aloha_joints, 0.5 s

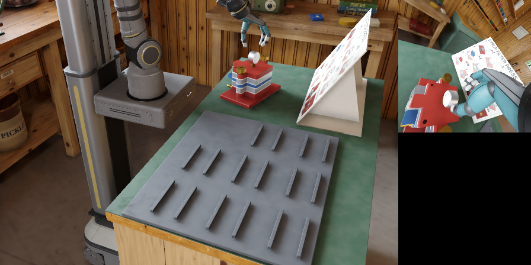R joints -56 -20 -40 117 1 43 -23, 414 109 189, 0 0 -100, 81 59 0, 44, tips 12 11 104, 17 67 105, 3 68 105. Torso joints 490. Base. Camera 728 -1112 657, -32 77 -55, 92 38 -1
[-0.981, -0.351, -0.699, 2.048, 0.010, 0.755, -0.395, 0.55, 0.012, 0.011, 0.104, 0.017, 0.067, 0.105, 0.003, 0.068, 0.105, 0.490, 0.000, 0.000, 0.000]

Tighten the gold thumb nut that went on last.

[-0.667, -0.440, -0.422, 2.163, -0.242, 0.745, 0.094, 0.55, 0.012, 0.011, 0.104, 0.017, 0.067, 0.105, 0.003, 0.068, 0.105, 0.490, 0.000, 0.000, 0.000]
